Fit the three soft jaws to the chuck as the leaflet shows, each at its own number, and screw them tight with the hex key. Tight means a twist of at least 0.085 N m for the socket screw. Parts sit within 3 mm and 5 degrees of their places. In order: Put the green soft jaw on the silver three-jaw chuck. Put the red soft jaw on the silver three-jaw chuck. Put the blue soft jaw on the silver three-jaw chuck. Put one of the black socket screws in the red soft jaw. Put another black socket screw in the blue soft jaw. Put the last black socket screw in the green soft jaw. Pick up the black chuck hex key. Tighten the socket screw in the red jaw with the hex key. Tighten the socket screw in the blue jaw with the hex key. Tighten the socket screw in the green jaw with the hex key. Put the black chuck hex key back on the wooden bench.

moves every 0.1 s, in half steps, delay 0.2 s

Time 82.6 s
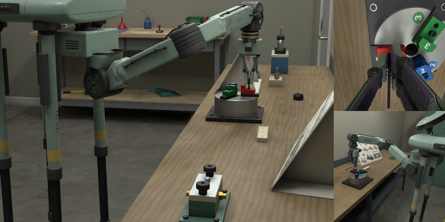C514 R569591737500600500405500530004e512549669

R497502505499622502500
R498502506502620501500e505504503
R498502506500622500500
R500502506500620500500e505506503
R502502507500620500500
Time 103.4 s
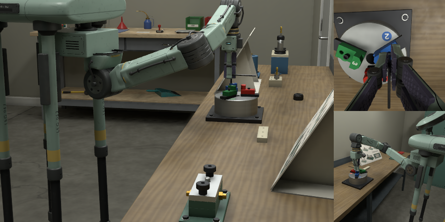C514 R553589751500600500502500600004e518557673

R503500495500380500500e495494495
R505502495500378500500e501504498
R505500495501380498500e499498498
R506500500501378498500e502504501
R506500500500380500500e498494501
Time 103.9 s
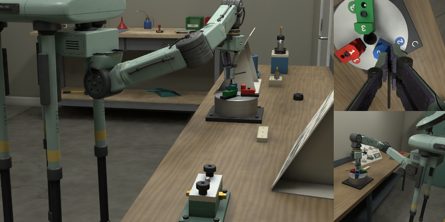C514 R553589750500600500417500556004e517557672

R508500502500378500500e501500504
R508500502500378500500e501498504
R505500503500378500500e503500505
R505500505500376500500e505506505
R503500505501380498500e501498504
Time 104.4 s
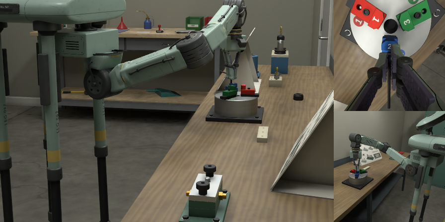C514 R555589750500600500412500452004e518557673

R502500507500378500500e503502505
R500500506500380500500e501496504
R500500506500378500500e503502505
R498502506500384500500e507512506
R499508504500426500500
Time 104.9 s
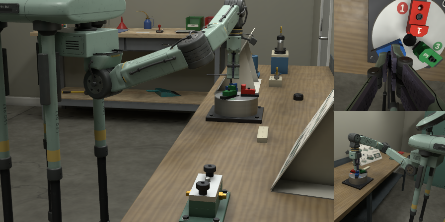C514 R556589751500600500503500400004e519557674

R499514502500480500500
R501510498500542500500
R502504494500588500500e488480491
R502502494500610500500
R500502494500614500500e482466491
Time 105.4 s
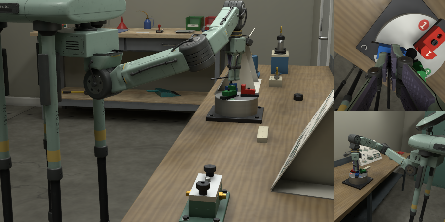C514 R556591752500600500545500411004e519559675

R498502493500614500500e486478490
R498502493500612500500
R497502495499610502500e485474494
R495502495499612502500
R495502497500612500500e493490496
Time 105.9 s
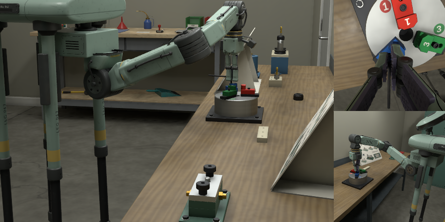C514 R556591750501600500447501415004e516553672

R494502498500614500500
R494502498499612502500e501504498
R494502500499612502500e500500500
R493502502500614500500e504506501
R493502502500612500500
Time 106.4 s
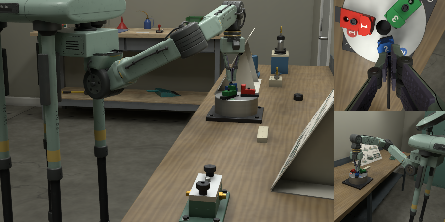C514 R554591750500600501400500501004e513549671

R495502503499614502500e503504503
R497502505499616502500
R497502505500614500500e505506503
R498502506500612500500
R500502506502614501500e507508504
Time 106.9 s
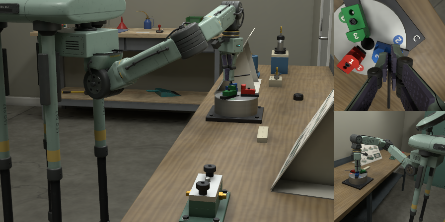C514 R553591750500600500450500586004e513549671

R500502506500614500500
R502502507500614500500e507506506
R503502505500612500500
R505502503502612501500e499494504
R505502503500614500500e503506503
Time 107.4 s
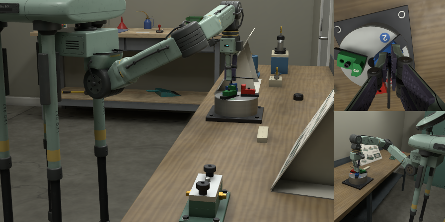C514 R553591752500600499548500588004e514549673

R506502502500612500500
R506502502500606500500
R504502501500568500500
R502502501500526500500
R500502500
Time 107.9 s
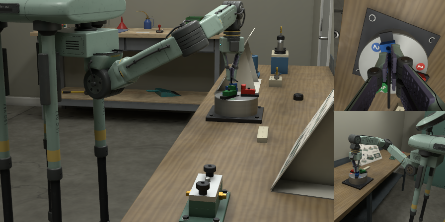C514 R554591753500600500600500506004e514547674

hold
R500500500
R500492500
R498486499500490500500
R496486499500450500500
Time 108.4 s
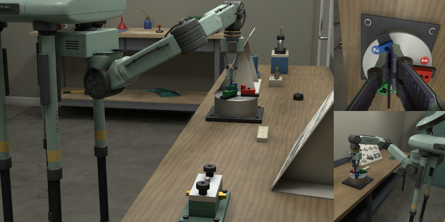C514 R554591753500600500600500494004e513546674

R494494498500406500500
R494500498500382500500e517534498
R495502497500380500500
R495500497500380500500
R497500495500380500500e515534500
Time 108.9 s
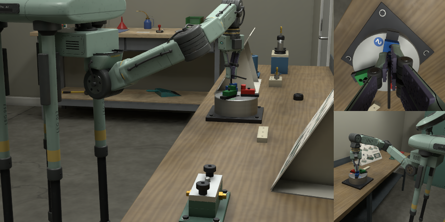C514 R553589752500600500581500558004e516551674

R500502494498378499500e503510497
R500500494498380499500e499502496
R500500494500378500500e494494492
R502500492500378500500e498502493
R504500493500376500500e495496495
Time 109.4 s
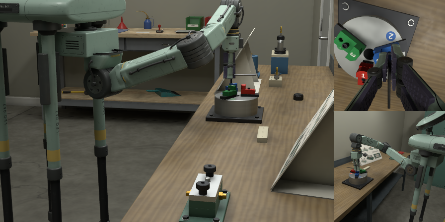C514 R553589751500600500486500599004e518557673

R505500497500378500500e499500498
R505500497500378500500e500502500
R505500497500378500500e500500500
R507500498500378500500e500498500
R508500500500376500500e499496502
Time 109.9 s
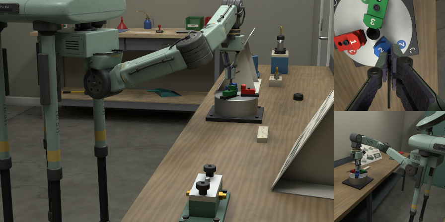C514 R554589750500600500405500532004e518557672

R507502504500378500500e505506505
R505500503501378498500e501498504
R505500505501378498500e503502505
R503500505500378500500e501496504
R502500507500378500500e504502507
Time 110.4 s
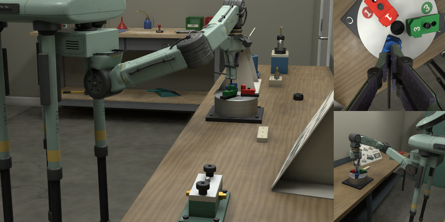C514 R555589750500600500429500429004e518557673

R502500507500380500500e505506505
R500500506500380500500e503502505
R498502506500388500500e505506505
R497508503500428500500
R499514502500480500500
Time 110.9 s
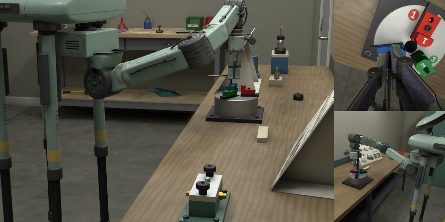C514 R556589752500600500531500405004e519557674

R501510496500544500500e493490494
R502506494500594500500e486474490
R500502494500616500500
R500502494499620502500
R498502493499622502500
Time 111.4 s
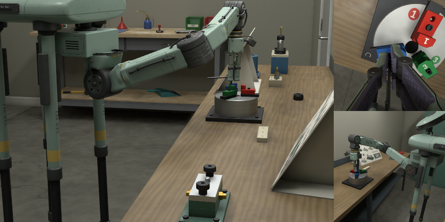C514 R556591751500600500509500400004e518557673

R496502493500622500500e481470493
R495502495500620500500
R495502497499622502500e491486496
R494502498499620502500
R492502498499622502500e499500498
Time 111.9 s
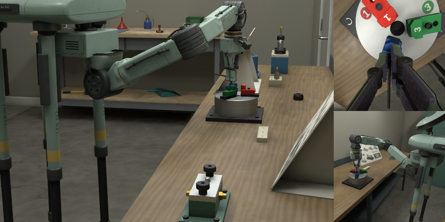C514 R555591750500600501415501447004e514550671

R492502500500622500500e502506499
R493502502500622500500e502504501
R495502503499620502500e501498502
R495502505499620502500e501500502
R497502505500620500500e505506503
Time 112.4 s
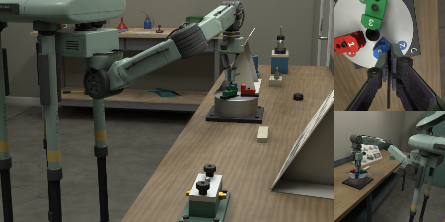C514 R553591750501600500415501553004e513549671

R497502505500622500500
R498502506502622501500e503502505
R500502506500620500500
R502502507499620502500e509510506
R503502505500624500500
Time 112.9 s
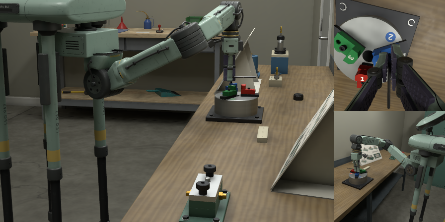C514 R553591751501600500508500600004e513549672

R505502505500622500500e501498504
R505502503500624500500e505506503
R506502502500620500500
R506500502500612500500
R504492501500574500500
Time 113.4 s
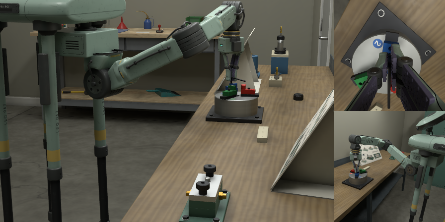C514 R554591753500600500593500537004e515549674

R500484500500522500500
R496486499501456498500
R494494498500406500500e513526497
R495502497500382500500
R497500497500378500500e513530497
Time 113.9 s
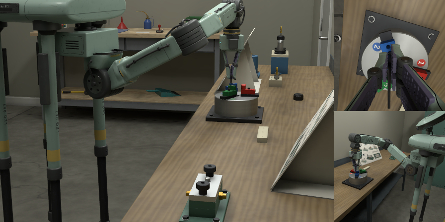C514 R554589753500600500599500517004e514547674

R495500497500376500500e509522498
R495500495498378499500
R498502493500378500500e513530499
R500502494500380500500e509522498
R502500494500378500500e497498495
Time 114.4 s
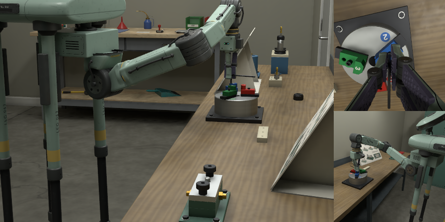C514 R553589751500600500518500598004e518557673

R502500494498380499500e497496497
R503500495500380500500e499500498
R505500495500378500500e501502498
R505500495500378500500e499498498
R505500497500378500500e498498499
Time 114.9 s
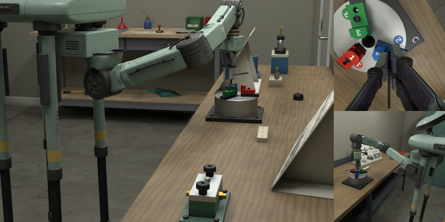C514 R553589750500600500428500569004e518557672

R506500500500380500500e503506503
R508500500500378500500e501500502
R508500502501378498500e503504503
R505500503501380498500e499496502
R505502505500378500500e503502505
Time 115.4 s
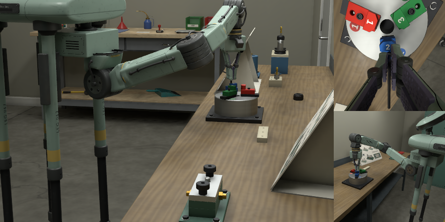C514 R555589750500600500406500466004e518557672

R505500505500380500500e502496507
R502500507500378500500e502500507
R500500506500378500500e503502505
R498500506500378500500e501498504
R498502506500386500500e505506505
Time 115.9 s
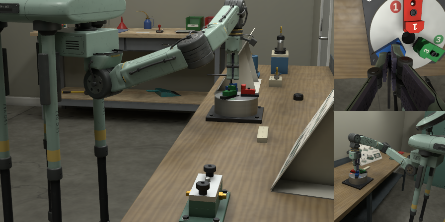C514 R556590751500600500488500401004e518557674

R499508504500426500500
R499514502
R500510500500496500500
hold
hold
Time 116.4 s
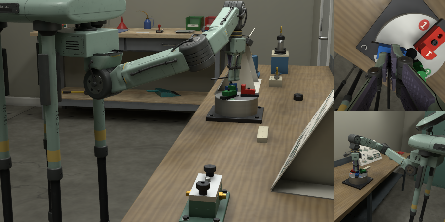C514 R556591752500600500551500414004e520559675

hold
R501502496500550500500e491484494
R502502494500598500500e484468492
R500502494500620500500
R500502494499620502500e481466493
R498502493499622502500
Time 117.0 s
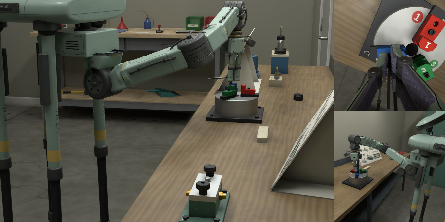C514 R556591751500600500519500402004e518556673

R496502493500624500500
R495502495500622500500e489486493
R495502497499622502500
R494502498499620502500e499498498
R492502498500622500500e505510497
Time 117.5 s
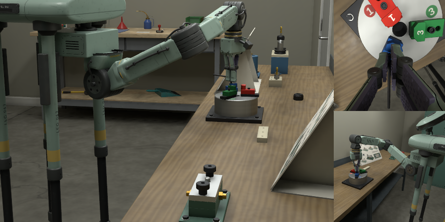C514 R555591750501600501420501440004e514549671

R494502500500620500500e501504498
R493502502499620502500e499500502
R495502503499622502500e499496502
R495502505499622502500e504506501
R497502505500624500500e503502503
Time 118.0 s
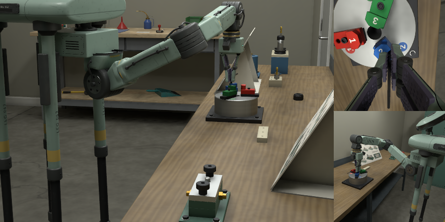C514 R553592750501600500410501544004e513549671

R497502505500624500500e505506503
R498502506502620501500
R500502506502622501500e503502505
R502502507499622502500e506508508
R503502505499614502500e508508508
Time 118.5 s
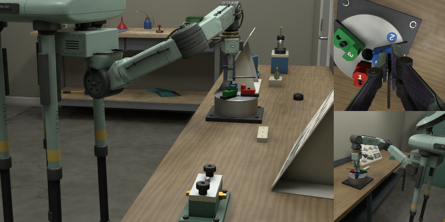C514 R553592751501600500500500600004e513549672

R501502502500572500500
R502502501500528500500
R500502500
hold
R500502500502500501500
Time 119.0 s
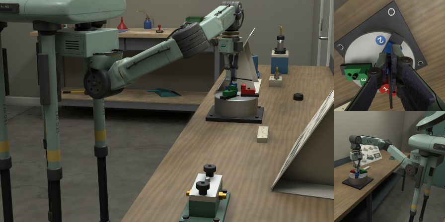C514 R553592752500600499569500573004e514549673

R501500498502486501500
R499496498502470501500
R500470494500454500500
R498446491500442500500
R497454487500418500500
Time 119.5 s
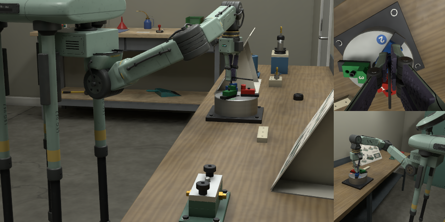C514 R553591752500600500558500582004e515551673

R499480481498394499500e508524494
R502498478498382499500e507526489
R499500479500382500500e496508484
R499500481500382500500e490498483
R499500479500380500500e490498483
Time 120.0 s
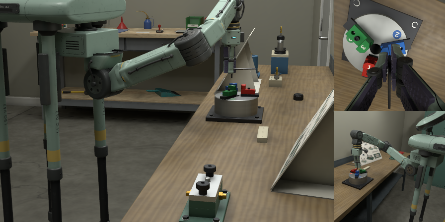C514 R553583748500600500476500597004e516554672

R499500479500378500500e492502483
R497500479500378500500e492502483
R497500479500380500500e488496482
R499500479500380500500e492502483
R499500479500380500500e488496482
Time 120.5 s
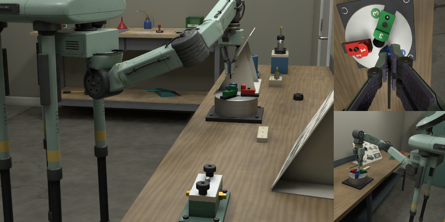C514 R552583742500600500403500524004e514555667

R499500479500378500500e490498485
R499500479500380500500e490498485
R499500479500382500500e488496484
R499500479500380500500e491502485
R499500479500380500500e488498484
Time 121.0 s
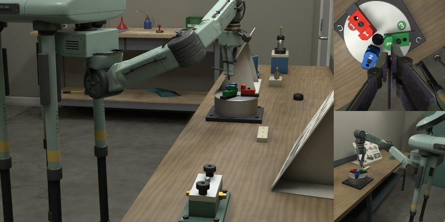C514 R552583737500600500434500424004e511554663

R499500479500380500500e490502485
R499500481500388500500e488496484
R499500487500426500500e490496489
hold
R500500500500496500500
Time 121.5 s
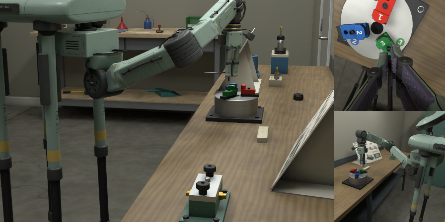C514 R552583731500600500531500405004e508554659

R500498500
R500500500500494500500
R499510504500470500500
R500520508500444500500e514528502
R499526510500430500500e516532502
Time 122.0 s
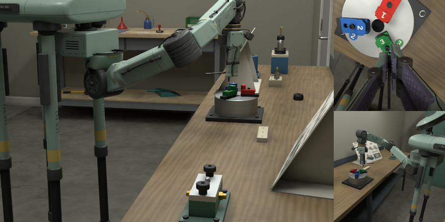C514 R552584731500600500544500410004e509555659

R500522508500436500500e514530502
R501518504500462500500e509524498
R499514502500486500500e502510499
R500510500e495496495
R500508500e493488496
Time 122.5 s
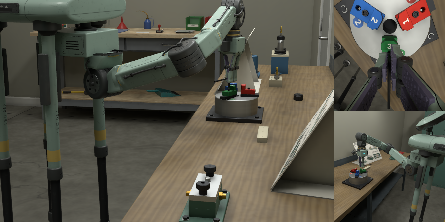C514 R552589733500600500577500437004e512561659

hold
hold
hold
R501500498500548500500e491486496
R503500495500596500500e481470493
